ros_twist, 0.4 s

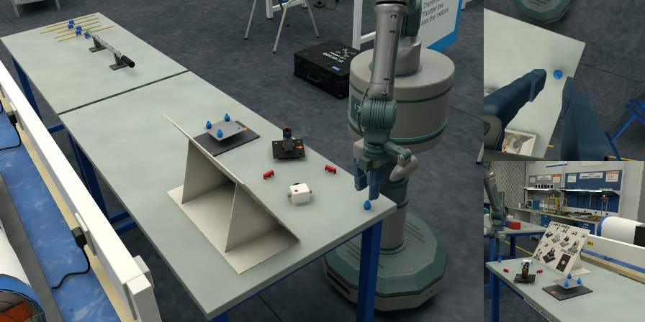R 457 326 62, 0 0 -100, 0 100 0, 32. Base. Camera 1262 1043 915, -41 -72 -56, -83 55 -9

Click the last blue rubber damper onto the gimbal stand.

twist: {linear: {x: 0.000, y: -0.004, z: -0.002}, angular: {x: 0.00, y: 0.00, z: 0.00}}
gripper: {position: 0.032}
cmd_vel: {linear: {x: 0.000, y: 0.000}, angular: {z: 0.000}}
